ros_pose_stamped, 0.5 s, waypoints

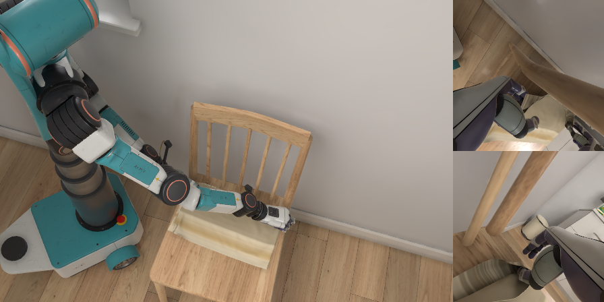R 558 -477 482, 16 -20 -97, 85 -47 23, 27, tips 15 26 122, 24 68 123, 7 68 123, -9 32 78, -18 32 69. L 346 -217 509, 57 -82 -8, -5 -13 99, 27, tips 15 -26 122, 24 -68 123, 6 -68 123, -9 -31 77, -18 -32 69. Camera 41 -901 2142, 26 41 -88, 88 -48 3
right_pose: {position: {x: 0.5577, y: -0.4773, z: 0.4817}, orientation: {x: 0.857, y: 0.499, z: 0.018, w: 0.126}}
right_gripper: {position: 0.0270}
right_thumb: {thumb_x: 0.0146, thumb_y: 0.0260, thumb_z: 0.1219}
right_index: {index_x: 0.0236, index_y: 0.0680, index_z: 0.1232}
right_middle: {middle_x: 0.0066, middle_y: 0.0682, middle_z: 0.1229}
right_ring: {ring_x: -0.0086, ring_y: 0.0316, ring_z: 0.0785}
right_little: {little_x: -0.0177, little_y: 0.0321, little_z: 0.0694}
left_pose: {position: {x: 0.3457, y: -0.2172, z: 0.5089}, orientation: {x: 0.711, y: 0.182, z: 0.241, w: 0.635}}
left_gripper: {position: 0.0269}
left_thumb: {thumb_x: 0.0147, thumb_y: -0.0264, thumb_z: 0.1221}
left_index: {index_x: 0.0235, index_y: -0.0683, index_z: 0.1228}
left_middle: {middle_x: 0.0062, middle_y: -0.0684, middle_z: 0.1228}
left_ring: {ring_x: -0.0086, ring_y: -0.0313, ring_z: 0.0774}
left_little: {little_x: -0.0179, little_y: -0.0318, little_z: 0.0688}

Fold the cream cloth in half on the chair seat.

right_pose: {position: {x: 0.5557, y: -0.4757, z: 0.5002}, orientation: {x: 0.856, y: 0.500, z: 0.019, w: 0.131}}
right_gripper: {position: 0.0266}
right_thumb: {thumb_x: 0.0148, thumb_y: 0.0271, thumb_z: 0.1220}
right_index: {index_x: 0.0242, index_y: 0.0689, index_z: 0.1237}
right_middle: {middle_x: 0.0064, middle_y: 0.0692, middle_z: 0.1228}
right_ring: {ring_x: -0.0086, ring_y: 0.0316, ring_z: 0.0781}
right_little: {little_x: -0.0178, little_y: 0.0328, little_z: 0.0707}
left_pose: {position: {x: 0.3291, y: -0.2001, z: 0.5112}, orientation: {x: 0.702, y: 0.188, z: 0.231, w: 0.647}}
left_gripper: {position: 0.0262}
left_thumb: {thumb_x: 0.0147, thumb_y: -0.0274, thumb_z: 0.1221}
left_index: {index_x: 0.0233, index_y: -0.0691, index_z: 0.1235}
left_middle: {middle_x: 0.0060, middle_y: -0.0688, middle_z: 0.1225}
left_ring: {ring_x: -0.0087, ring_y: -0.0310, ring_z: 0.0772}
left_little: {little_x: -0.0178, little_y: -0.0326, little_z: 0.0704}
